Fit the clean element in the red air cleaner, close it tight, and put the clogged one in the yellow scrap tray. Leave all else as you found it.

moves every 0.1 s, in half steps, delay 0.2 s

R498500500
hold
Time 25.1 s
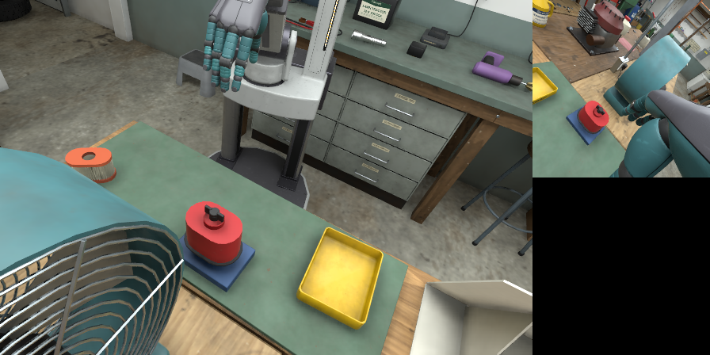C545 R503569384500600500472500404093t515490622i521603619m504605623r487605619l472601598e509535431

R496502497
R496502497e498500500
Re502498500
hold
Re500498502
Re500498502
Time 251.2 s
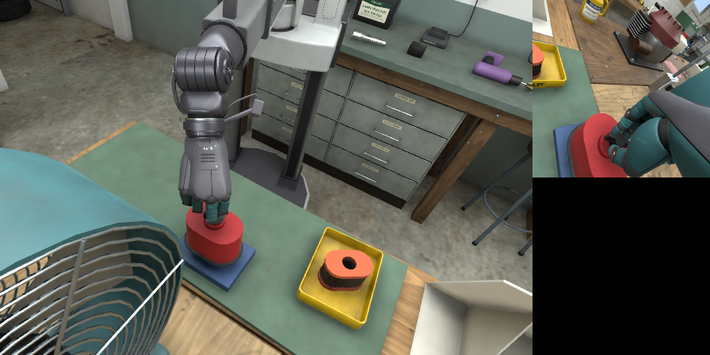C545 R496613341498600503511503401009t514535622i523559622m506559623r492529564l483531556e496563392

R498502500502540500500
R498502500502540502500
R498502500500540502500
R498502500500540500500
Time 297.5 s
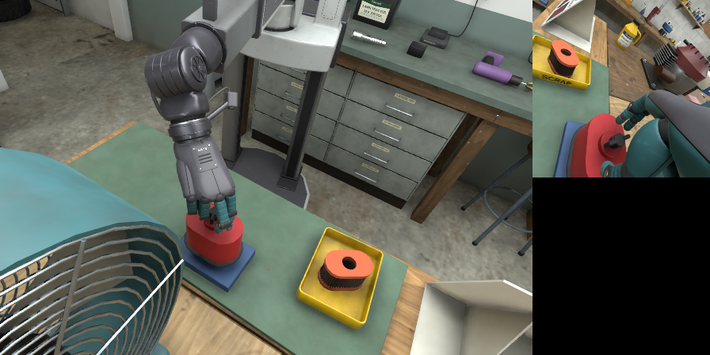C545 R496613342499600500562500421055t515513622i524583623m506582622r491531578l481532571e483564385

R498500498502440498500
R498500500502452498500
R498500500502464498500
R498500500500474498500
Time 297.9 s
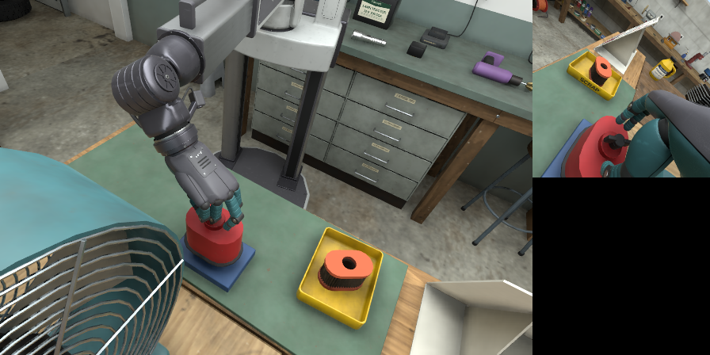C545 R496613342500600500589500454055t515513622i524583623m506582622r491531578l481532571e477564375

R498500498500484498500
hold
hold
hold
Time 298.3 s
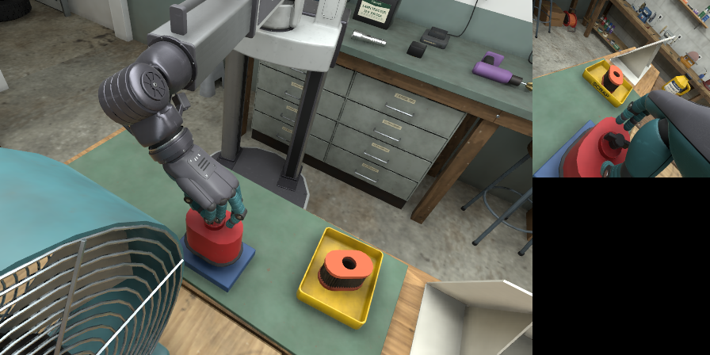C545 R496613341501600500594499466055t515513622i524583623m506582622r491531578l481532571e475564372

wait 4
Rt500503500i500496500m500497500
Rt500504500i500495500m500496500
Ri500495500m500496500
Rt500503500i500495500m500496500
Ri500495500m500496500
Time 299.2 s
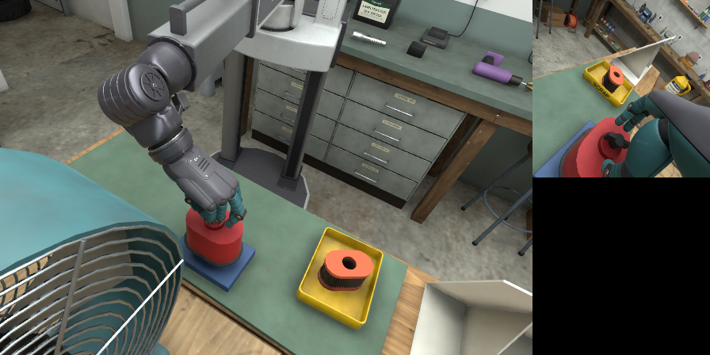C545 R496613341501600500594499465048t515516622i524578623m506579623r491531578l481532571e475564371

Rt500502500i500495500m500496500
Rt500502500i500495500m500496500
Rt500503500i500495500m500496500
Rt500504500i500495500m500496500
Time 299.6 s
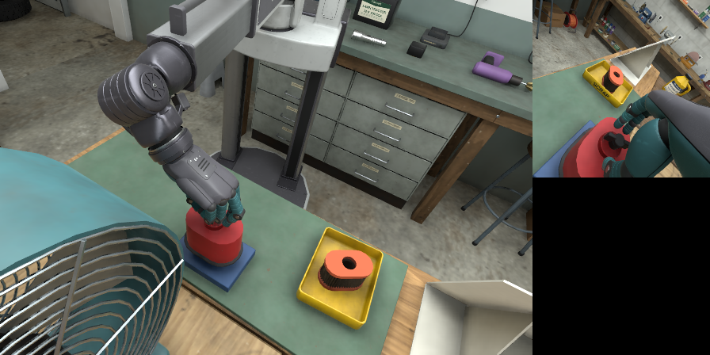C545 R496613341501600500594499465040t515518622i524572623m506574622r491531578l481532571e475564371

Rt500504500i500495500m500496500
Rt500504500i500495500m500496500
Rt500504500i500495500m500496500
Rt500505500i500495499m500496500
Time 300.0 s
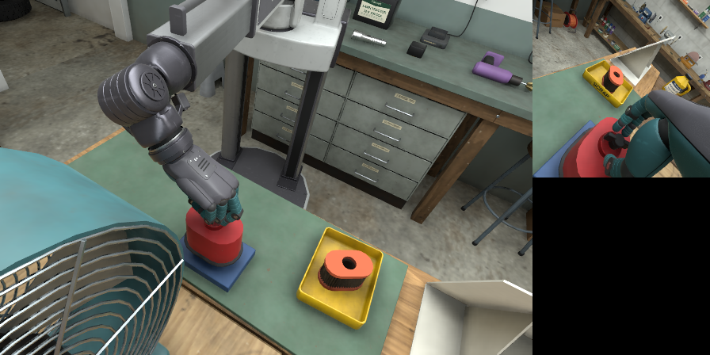C545 R496613341501600500594499465030t515522622i524566623m506569622r491531578l481532571e475564372

Rt500505500i500495499m500496500
Rt500505500i500496499m500496500
Rt500505500i500499500m500496500
Rt500505500m500496500
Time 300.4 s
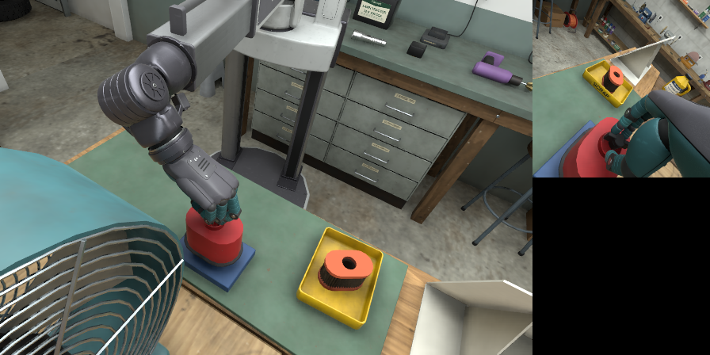C545 R496613341501600500594499465020t515528622i524561622m506564622r491531578l481532571e475564371

Rt499505500i499504501m500496501
Rt499505500m500496501
R498502500t500505500m500501500
Rt500503499i500498500m500497499
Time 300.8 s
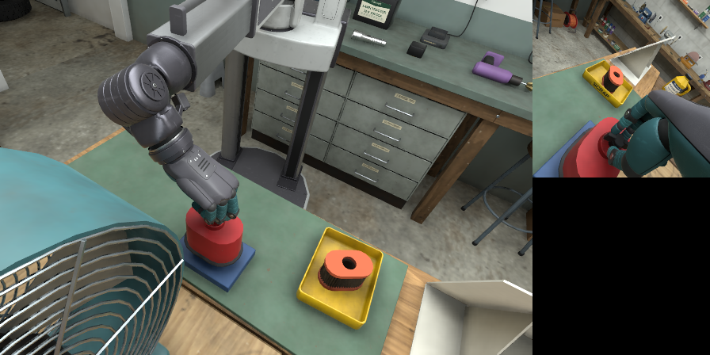C545 R496613341501600500594499465014t515533622i524564623m506561624r491531578l481532571e475564371

Rt501509497i500494499m500494497r500499497l501500498
R500500500t501511496i499493499m500492497r500499496l502499496
Rt501508497i499496499m500494497r500499496
Rt501510496i499497499m499493497r500499496l502500496
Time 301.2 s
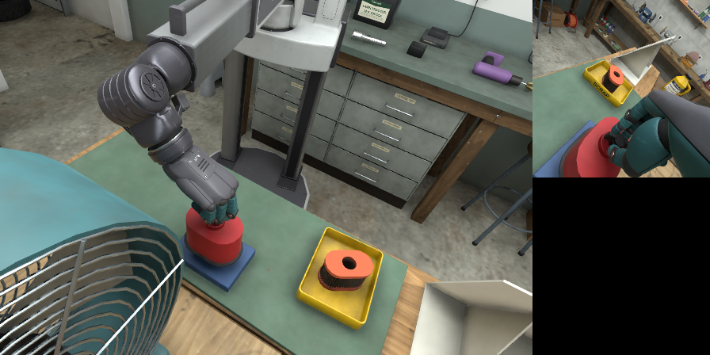C545 R496613341501600500594499465011t515535622i524561622m506560623r491531577l482531569e475564371

Rt501512495i500496499m499492497r500499496l502500496
Rt501514495r500499496
Ri499495499m500492497r500499496l501499496
Rr500499496l500499496
R498500500500504500500r500499496
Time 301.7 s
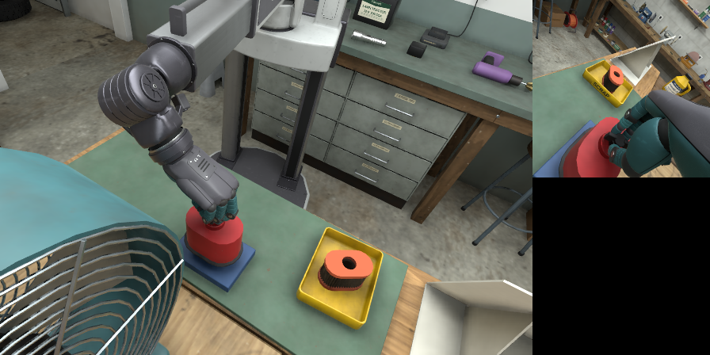C545 R496614341501600500594499465010t515535622i524560622m506559623r492530572l484531563e475564371

R498500500500512500500r500499496l500500498
R498498500500522500500r500499496l501501498
R498500500500530500500
R498500500500536500500i500496499r500500497l500501499
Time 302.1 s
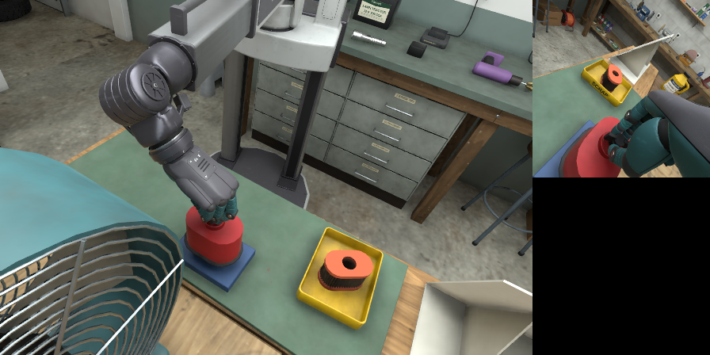C545 R496614341501600500592499460010t515535622i523560622m506559623r492528568l483530559e476564374

R498500500500538500500
R498500500500538500500
R498500502500538500500r500501497
R498498502500538500500
